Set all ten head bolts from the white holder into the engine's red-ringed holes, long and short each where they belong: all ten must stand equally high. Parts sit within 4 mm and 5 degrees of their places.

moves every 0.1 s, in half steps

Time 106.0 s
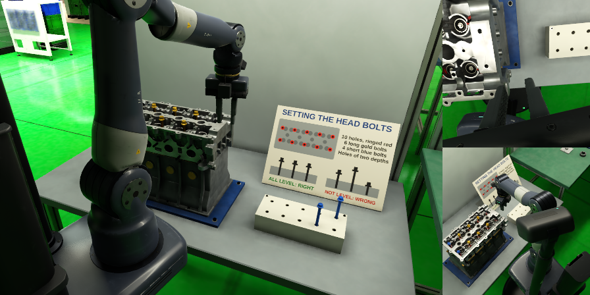C529 R507599462499600501598501480027e457509402

R595530458
R592540459
R590546460
R587550462
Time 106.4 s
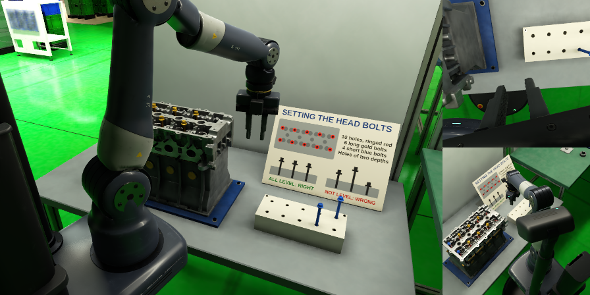C529 R527607453499600501598501480027e467511406

R588552460
R586550459
R587548462
R587550462
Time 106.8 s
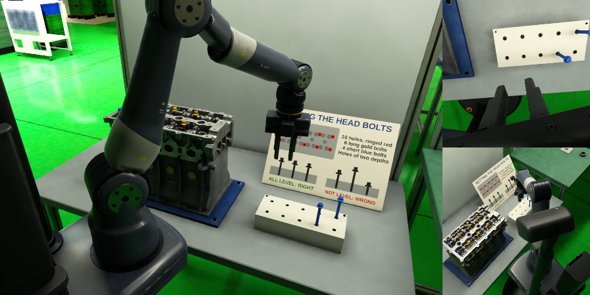C529 R546618444499600500598501480027e482517409

R587552462
R585554461
R580554464
R566556470
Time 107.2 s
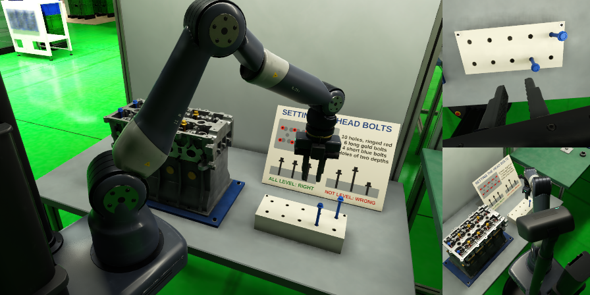C529 R565630435499600500598501480027e498526409

R548554478
R524540488
R510524494
R502508499
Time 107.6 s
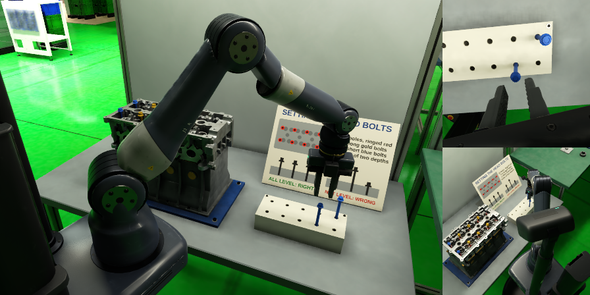C529 R572639432500600500598501480027e506532410

hold
hold
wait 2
R498498501
R496498501
